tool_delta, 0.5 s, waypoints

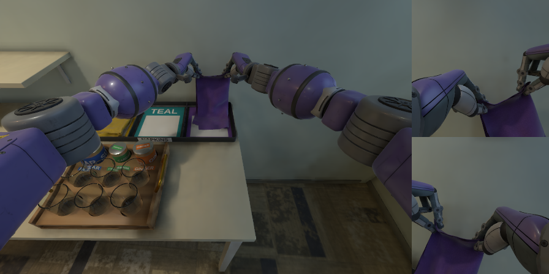R 82 303 645, -38 73 58, -2 -63 78, 0, tips 14 37 125, 25 47 125, 7 49 126, -10 43 56. L -34 304 648, 45 71 54, -6 62 -78, 0, tips 15 -37 126, 24 -48 125, 9 -49 127, -10 -43 55. Base. Head 0 46. Camera 1294, 0 72 70, 100 0 0

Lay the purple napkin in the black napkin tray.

R489370534525500510500t502516494i498495498m499492496r500500500 L491628534464502483500t501483494i497507497m497509495r500500500 B500500500
